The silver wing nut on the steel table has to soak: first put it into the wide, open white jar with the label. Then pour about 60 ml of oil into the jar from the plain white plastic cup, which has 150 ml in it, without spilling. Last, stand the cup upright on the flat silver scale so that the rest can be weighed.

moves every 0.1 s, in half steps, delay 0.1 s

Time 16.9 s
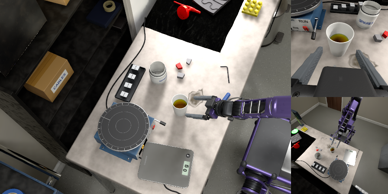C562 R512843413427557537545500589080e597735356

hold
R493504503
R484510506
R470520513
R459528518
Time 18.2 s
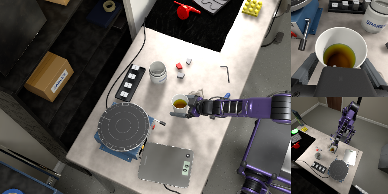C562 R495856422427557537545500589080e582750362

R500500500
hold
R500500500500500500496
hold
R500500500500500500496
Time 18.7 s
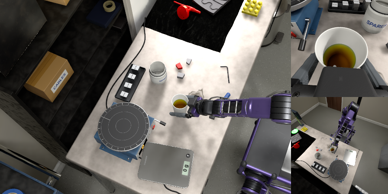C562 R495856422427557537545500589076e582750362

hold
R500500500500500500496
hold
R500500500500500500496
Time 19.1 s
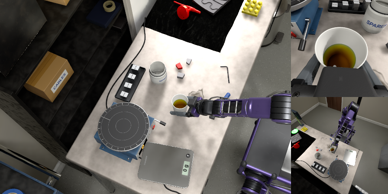C562 R495856422427557537545500589068e582750362

hold
R500500500500500500496
hold
R500500500500500500496
hold
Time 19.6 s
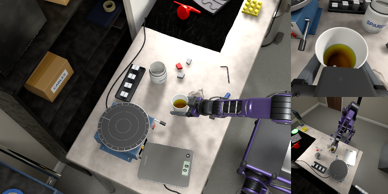C562 R495856422427557537545500589067e582750362

hold
R500488500
R502474501
R496450509500506500500
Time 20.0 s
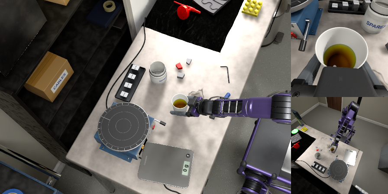C562 R495853422427557537545500589067e583748362

R488434518500514500500
R478434533500526500500
R467446546498534499500
R460456550494536498500
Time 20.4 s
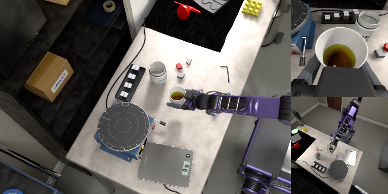C562 R491841429434558548560500580067e585747356

R460456550491536499500
R462462547484532499500
R460468543475528498500
R465476542471522497500
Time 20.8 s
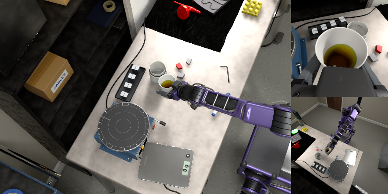C562 R482833439448566555577508563067e580754357

R466484533465514498500
R473492526464508500500
R477498523464504500500
R481510521464502500500
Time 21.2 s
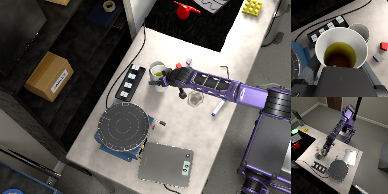C562 R476831445453579540582522553067e577755374

R487522523464500500500
R493524517473500501500
R497518512482500502500
R499510504
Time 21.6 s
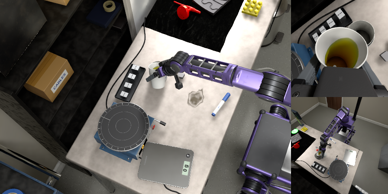C562 R474835448453585525582532547067e576759387

hold
hold
hold
R500500500
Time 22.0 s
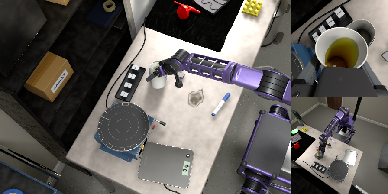C562 R474836449453585523582533546067e576760389

hold
hold
hold
hold
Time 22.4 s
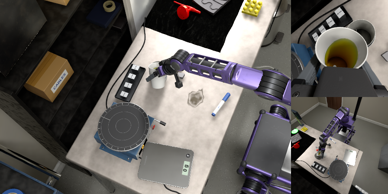C562 R474836449453585523582533547067e576760389

hold
hold
hold
hold
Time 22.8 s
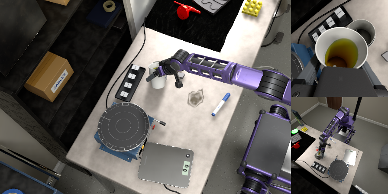C562 R474836449453585523582533547067e576760389

hold
R500500500498500499500
R499502497494500498500
R501504496490500501500
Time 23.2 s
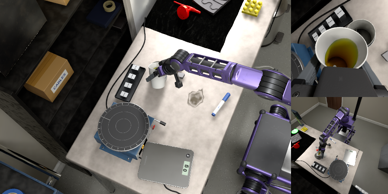C562 R474837449454586521582533546067e576761390

R501506496486500500500
R502506494483500501500
R499508494483500501500
R499506494483500501500
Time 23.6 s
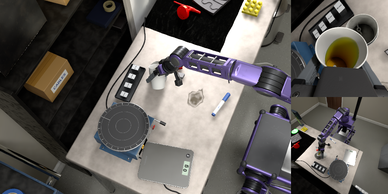C562 R474838448453587513582538542067e577762394

R501506496486500500500
R501502496490500501500
R499500497490500501500
R499502497490500501500
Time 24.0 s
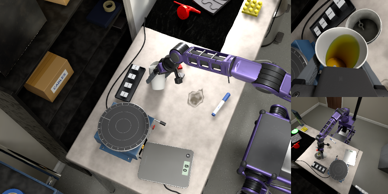C562 R474839447453588503582542538067e577764399

R501502498490500501500
R502502497490500501500
R501502498490500501500
R499500497491500499500
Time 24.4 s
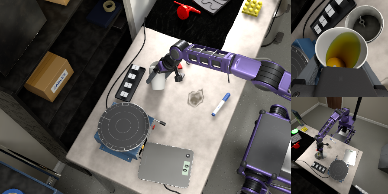C562 R474840446453588497582545535067e577766402

R499500497491500499500
R499498497490500501500
R501498498490500501500
R500498500492500502500
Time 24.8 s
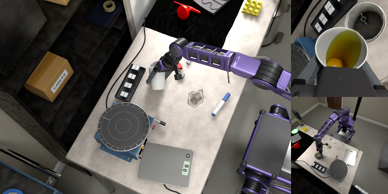C562 R474840446453588491582547531067e577769405

R501498498490500501500
R499496497490500501500
R500496500491500499500
R500496500491500499500
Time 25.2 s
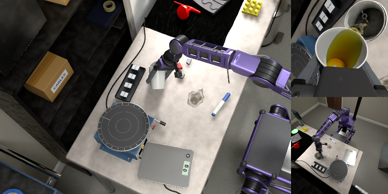C562 R474840445453587486582549529067e577770407

R501496498490500501500
R501496498490500501500
R500496500492500502500
R501498498490500501500
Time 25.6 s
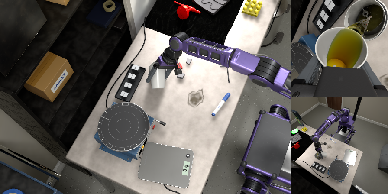C562 R474839445453586479582551525067e578774411

R499494497490500501500
R500496500491500499500
R500498500
hold
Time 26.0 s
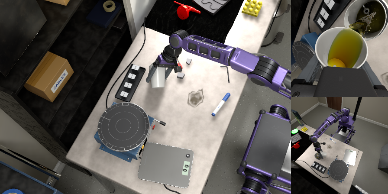C562 R474838445453584474582552522067e578778413

hold
hold
hold
hold
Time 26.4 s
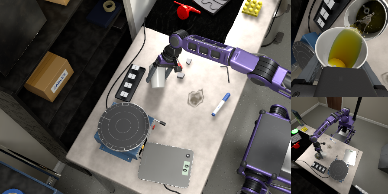C562 R474838445453584474582553522067e578778414

hold
hold
hold
R500502500504500501500
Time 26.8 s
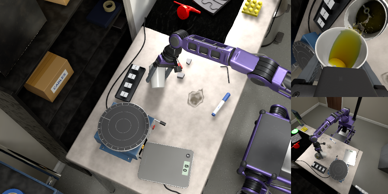C562 R474838445453584474582553522067e578778414

R499504502512500501500
R501504503520500499500
R502506504527500499505
R502502504531500501500
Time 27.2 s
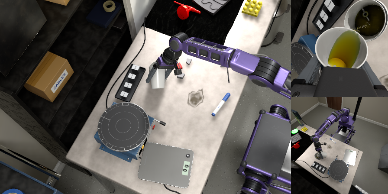C562 R474839445453587483582550527067e577774410

R501498506532500499500
R501494510532500499500
R499492509532500499500
R501488510532500499500
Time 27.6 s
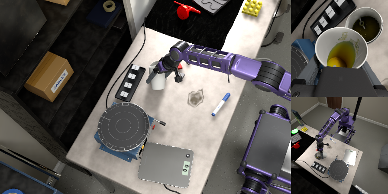C562 R474839447453588506582541539066e577763398

R500484507532500499500
R501472498534500499500
R502462482536500500500
R502460461536496500500
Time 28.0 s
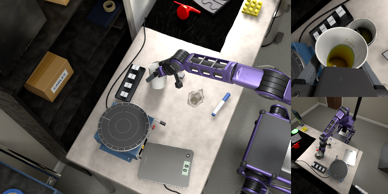C562 R474833446453584528582530549066e577757385

R503466442536494500500
R503474427537492503500
R505482420537490503500
R506488415535486502500
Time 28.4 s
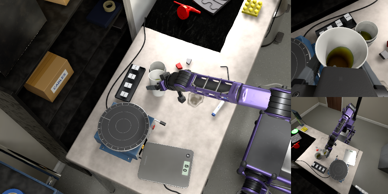C562 R475827432449573545578517560066e580752362

R505490410532484502500
R504496404528478504500
R502504400524474504500
R502510403518470502500
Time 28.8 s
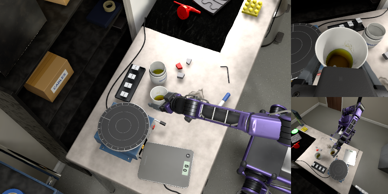C562 R475827411439561551567505574066e586753341

R503516406513466502500
R504520411506464502500
R502522415502462501500
R500524416500462500500
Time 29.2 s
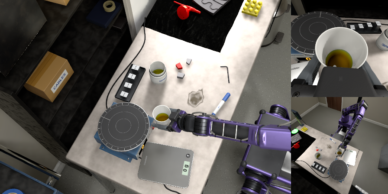C562 R476830394428557540549500587066e590750337

R502524415500462500500
R503524416500462500500
R503522416498462499500
R505524417498462499500
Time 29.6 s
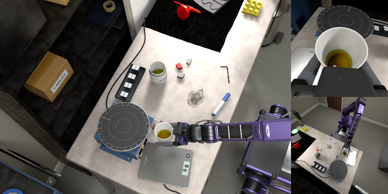C562 R476836374420557516519500598066e592742346

R504526418498462499500
R505536424500464500500
R504548436500470500500
R504552462498482499500
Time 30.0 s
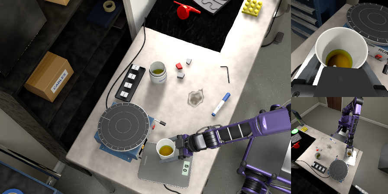C562 R477844358418557495494499600066e589743353

R502544487
R501530496500498500500
R501518498
hold
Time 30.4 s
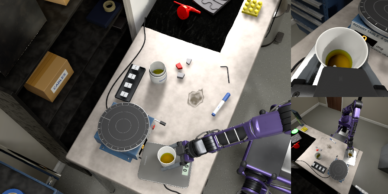C562 R477851356419557492490500600066e586747353

R501502503
hold
R500502500
R500502500500500500514
